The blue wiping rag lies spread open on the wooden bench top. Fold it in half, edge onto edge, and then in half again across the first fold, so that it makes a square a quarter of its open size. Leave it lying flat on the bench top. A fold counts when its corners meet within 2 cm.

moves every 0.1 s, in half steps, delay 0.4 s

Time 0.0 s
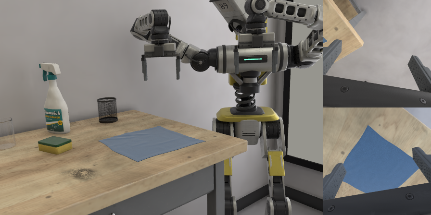C512 R495534539500600500599500486110e476486609 L574530515500600500599500487110e644491526

hold
R499512490500508500500 L502508501503492499500
R498530476500520500500 L504520500510478499500
R498548457500532500500 L507534500516466500500
R496562444500542500500 L510544499521456501500
R495570437500548500500 L512548500521450503500
R495574437500550500500 L511550502523448504500
R495574437497550501500 L513550501522448506500
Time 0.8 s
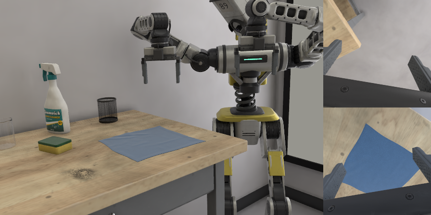C512 R495540534500600500596500473110e477484604 L575534515500600506600500501110e645494525

R495572437497550501500 L512548500521448508500
R497564442497544501500 L511542502517452510500
R498552452500536500500 L508536502516462509500
R499532469498524499500 L506522501510476506500
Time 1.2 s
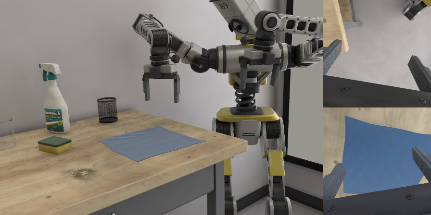C512 R494558519500600500577500437110e481482589 L578546515489597522590500543110e651502522

R499514486 L502510501
hold
hold
R500502500
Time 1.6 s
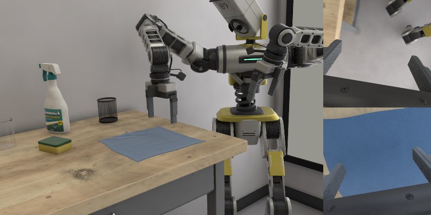C512 R494567511500600501561500421110e485485577 L580552516478594528578499563110e660508521

R500518500
R500538500
R500552500
R500556500
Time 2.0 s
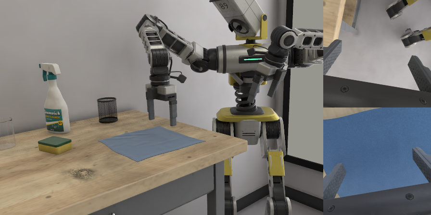C512 R494568510500600500561500421110e485485577 L580552516478594528577500564110e660508521

R500546500
R500528500
R499512502500496500500
R500504504500490500500
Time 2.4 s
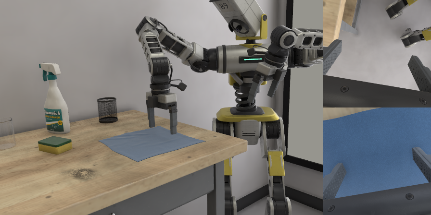C512 R494579510500600500561500421110e484489573 L579552516478594527577500564110e660508521

R498504511500482500500
R496504514500476500500
R496504514500472500500
R496504514500472500500
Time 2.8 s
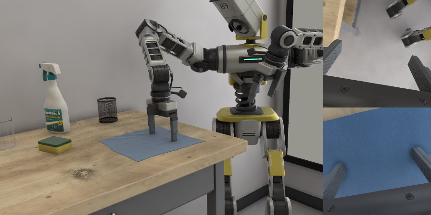C512 R494581511500600500564500423110e484490573 L580552516478594527577500564110e660508521

R496504514500472500500
R496504514502470501500
R498504515503470499500
R495504516501472498500
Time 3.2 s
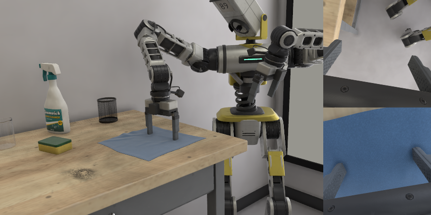C512 R493581513500600499577500436110e482490575 L580552516478594527577500564110e660508521

R495504516500472500500
R496504514502472501500
R497504512502476501500
R497504510500482500500
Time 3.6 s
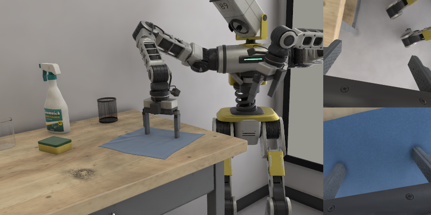C512 R493581516500600500589500454110e480492578 L580552516478594528577500564110e660508521

R499504506
hold
R499504502
hold
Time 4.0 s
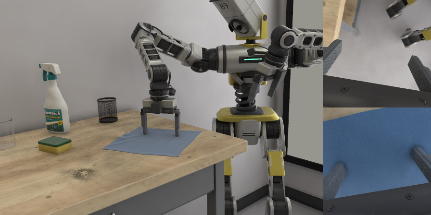C512 R492581518500600499595500469110e478492581 L580552516478594527577500564110e660508521

R499500502 L496500500500498500460
R499474502 L476508502502490504460e491498499
R499446502 L452518507506482506460
R499446502500502500500 L428524511508474507460
R497466505500508500460 L412530515508468510471
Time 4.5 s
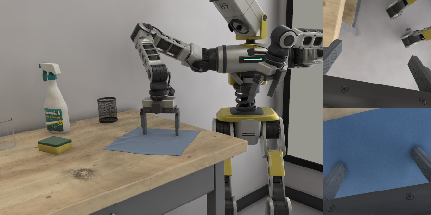C512 R492581518500600499595500470110e478492581 L580552516478594527577500564108e660508521

R489480510502518501460 L405534516509466512500
R486482515501526498460 L405534516508466514500
R482484522501538498460 L405532516508464514500
R477488528500548500460 L407532515508464514500
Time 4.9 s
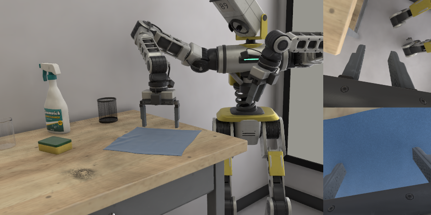C512 R492572519500600499595500469110e478489585 L568556517470591527567500575024e653511520

R470492536500558500485 L421528512506470513500
R465492540500566500500 L439520508503478511500e465504505
R459494546502576501500 L466512506501488505500
R459494550502582501500e497494549 L489502503
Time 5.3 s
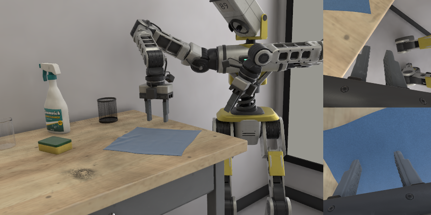C512 R488568523500600500585500448029e477488591 L547563521455586523545500589024e642516520

R465496544500574500500
R470498536500562500500
R473500530502554501500
R473500530502554501500
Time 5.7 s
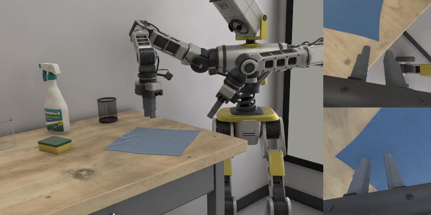C512 R480567532500600500548500412024e475488601 L536567522447583519533499594024e637516521

R470498536500560500500 L500500500
R466498538500564500500
R479500525500542500500
hold
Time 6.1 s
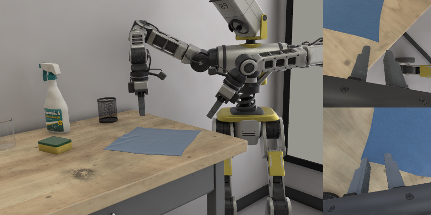C512 R474566539500600500503500400024e475487608 L536567522447583519533500594024e637516521

hold
hold
R503512499502500501500 L480508507
R505524499e500498488 L461518512
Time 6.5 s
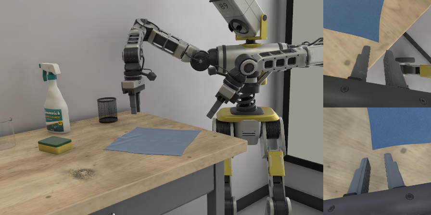C512 R468566545500600500467500406024e476486613 L536567522447583519533500594024e637516521

R505538499500502500500 L452528514500502500500
R507544500 L456534511
R505548499 L467540508
R503546499 L480540507
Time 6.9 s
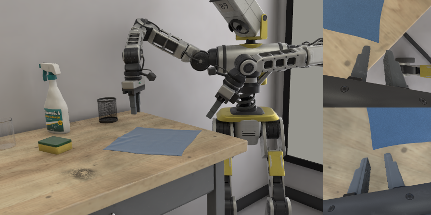C512 R469568545500600500467500406024e476486611 L534568523447583519533500594024e633517521

R500536500 L491534504
R502524501 L497524501
R500512500 L500512500
R500508500500502500492 L501504498500502500492
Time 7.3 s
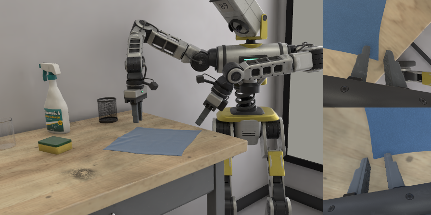C512 R470579545500600500466500406024e474489608 L525577525447583520534499594024e625523523

L499504497
R498506499501500498492 L499504497500500500494
R499506497 L499504495
R498508496503500499495 L499504495499500497495
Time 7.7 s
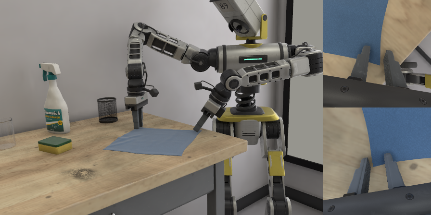C512 R470581545499600500466499406024e473491608 L525580525447582519534500594024e625524524

R498508496 L499504495499500497495
R498508496 L499504495
hold
hold
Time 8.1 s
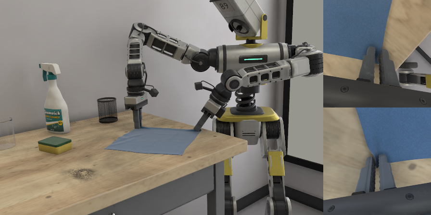C512 R470581544500600499466499406003e473491607 L524580525446582519534500594003e624525524

hold
R500484504504500498500 L501482503
R502460508509500496500 L501458505
R505432512515500495490 L505432512
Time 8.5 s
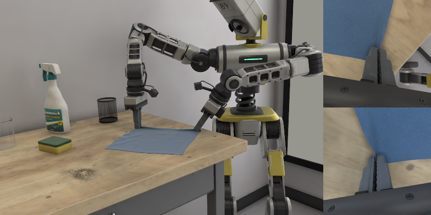C512 R470581544500600500466500406003e473491606 L524580524447582519534500594003e624525524

R507414516517500494500 L507418516
R507404520517500494500 L508404518
R507402520516500493500 L508402518
R505424512512500495500e519470500 L505426512499500502500
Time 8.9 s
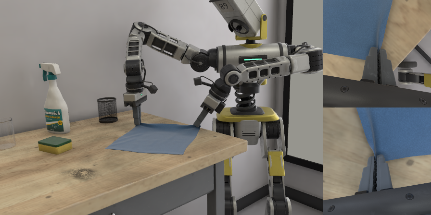C512 R470573545502600506466506406002e474488607 L525572526447583519534500594003e625520523

R500458500e512480491 L500460500498500503500
R492504479497500501500e501498482 L492500479493500508500
R486534464492500502500 L486528464488500512500
R490530473494500503500 L491528472492502509500
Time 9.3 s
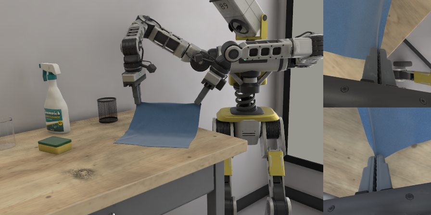C512 R471553549506598516466517408002e479481609 L526553529447583518534501594003e627509524

R494510490 L497512489
hold
hold
R500502500
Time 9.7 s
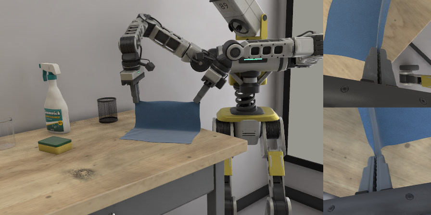C512 R469557543505599513466514407002e478482605 L524555523441580514534508594003e628512523

hold
hold
hold
hold
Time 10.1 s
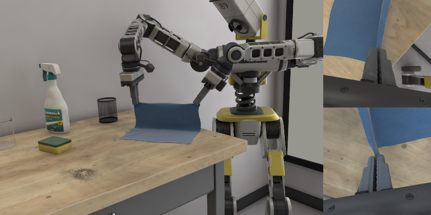C512 R469557543505599513466514407002e478482605 L524555524441580514534509594003e628512523

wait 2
R494510483497500501500 L495508485494500503500
R488520465492500502500 L491518472488500509500
R484532453489500503500 L487528462487500511500
R480536447488500505500 L485532459486500512500
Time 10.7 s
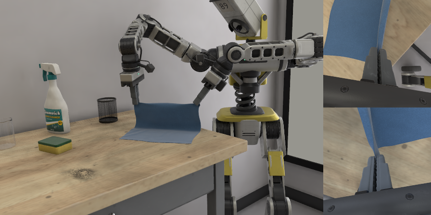C512 R469557543504599513466513407002e478482605 L524555523441580514534509593003e628512523

R479538446490500506500 L484536456488502512500
R480540447491498504500 L485540454489502510500
R482542448492498502500 L485540454490500508500
R481542449494500503500 L483540455491500507500
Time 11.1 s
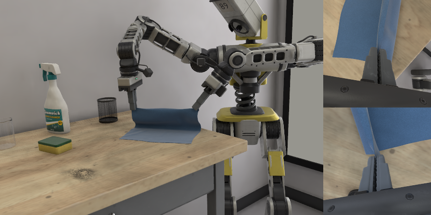C512 R466563534503600506466507406002e477485598 L521561516436576507533520592003e628516523

R480544451 L483542455
R484544453 L484542456
R486534464497500501500 L488534465
R493522477 L493524477
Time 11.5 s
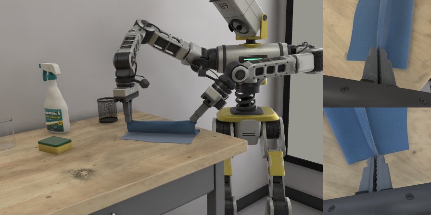C512 R462572523500600501466501406002e477490588 L518569506431572502533528590003e626524523

R496510491 L496510491
R498504496500500500514 L499502497499500502513
R498500499500500500513 L500496500
R500496500500500500525 L500494500500500500528
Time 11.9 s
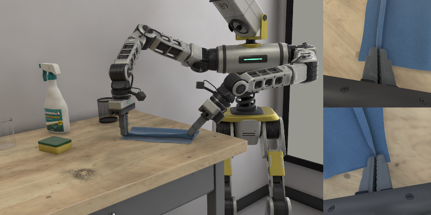C512 R460579515500600500466500406002e478495579 L516577499431572502533529590003e620531526

R502494501 L500490500
R502494501 L500490500
hold
L500498500
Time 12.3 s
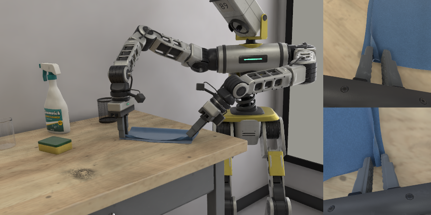C512 R459579515500600500466500406017e478495578 L515577499430572502533529590031e620531526

hold
hold
hold
hold
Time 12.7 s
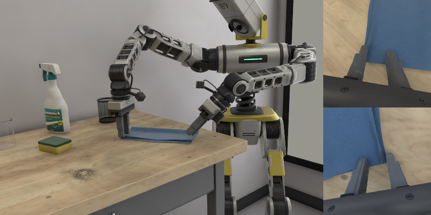C512 R459579515500600500466500406030e478495578 L515575499431572502533529590031e620530526

R498466496500500500503 L498472496500500500503
R495438492 L498444492
R501442491500502500496 L500432493500500500495
R508466495500506500500 L505436496
R519484495500514500500 L513444501501498498500
R531492495500524500500 L527448505501498494500
R548494493499536502500 L541454506502498492500
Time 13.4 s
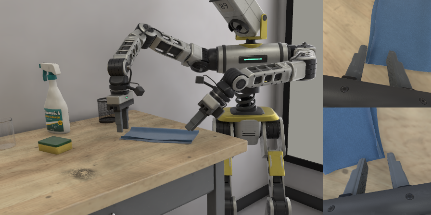C512 R459570514500600500466500406031e479492579 L515567498430572502533529590034e619525526

R561496492499546502500 L553456508503498490500
R575496491497558501500e518474497 L568460510504498489500
R588496489497568501500e514484496 L579462512505498487500
R603498487498576503500e523480485 L592468517507498483500e572458492
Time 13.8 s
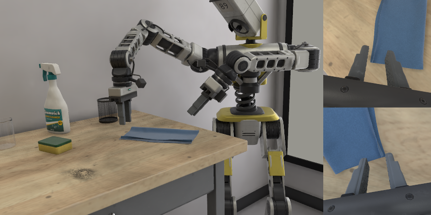C512 R464567513500600500453500412029e482488579 L519555498433574502533528590028e624517524

R613498485498584503500e528480477 L602472521508498482500
R618498486498588503500e537478469 L606476521507498481500
R615500486499588502500e551474461 L605482523507498481500
R610500486499584502500e541490459 L616486527508498479500
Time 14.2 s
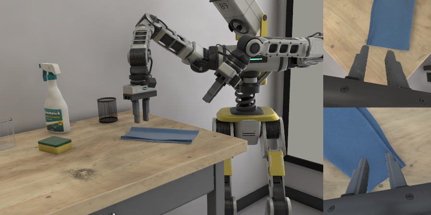C512 R481566510498600499419498441029e486483577 L535547500439579503533522592028e638509521

R605500488499578502500e515516463 L637488532510500476500
R577500492499558502500e501526470 L637490535510500476500
R534500497500528500500 L622496533509500477500
L586500523507500483500
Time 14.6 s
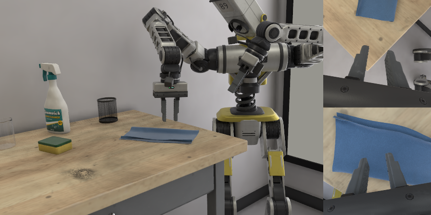C512 R506566508495600500400495501029e495479569 L557542506450587506533513593028e656502522

L540500512
R498500499
hold
hold
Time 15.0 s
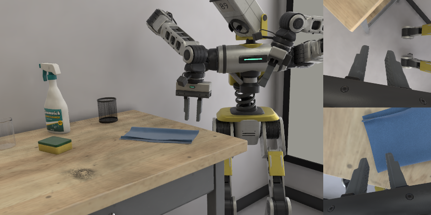C512 R520566506494600502406494534029e496482566 L585540513465593511534502594028e673500527

hold
R496522495e491518492
R493544491e484538484
R492562493e479552481
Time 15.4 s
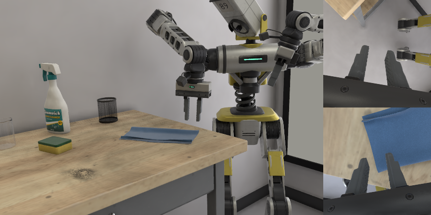C512 R519566506494600502406494534029e496482566 L587540513466593512534500594028e674500527

R494566494e483548481 L501500498
R498552496e493532484
R499532497
R500516500
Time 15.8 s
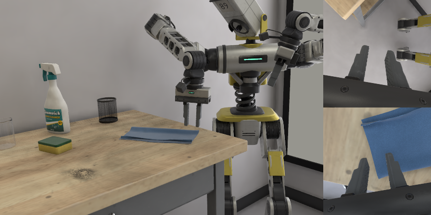C512 R518574505494600502406494534029e493489563 L587540513466593512534500594028e674500527

R500508500500500500491
R497508501
R494508503502500501490
hold
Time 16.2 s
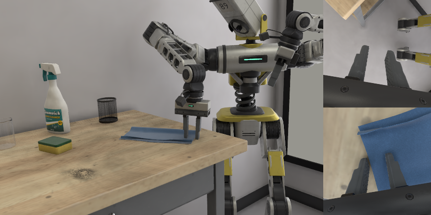C512 R518581505494600502406494534028e492493561 L587540513466593512534500594028e674500527

R494510503500500500495 L498500499
R492510505
R492510505
hold
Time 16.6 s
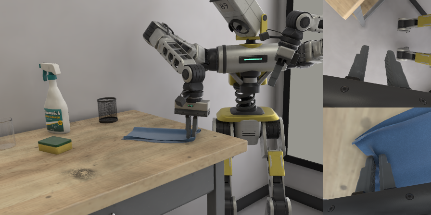C512 R518581505494600502406494534004e492493561 L587540513466593512534500594028e674500527

hold
R495510504502500501490
hold
R494508503
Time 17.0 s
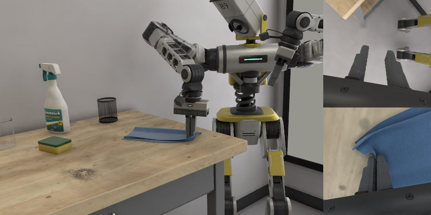C512 R517581505494600501406494534003e491493561 L587540513466593512534500594028e674500527

R490500506
R483488509
R479472508
R478460510
R481462509
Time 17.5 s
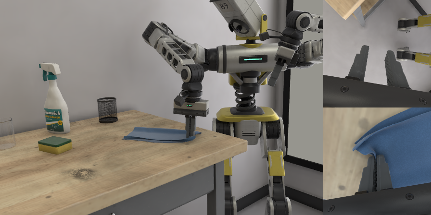C512 R517581505494600501406494534003e491493562 L587540513466593512534500594028e674500527

R484472507
R492486502
hold
hold
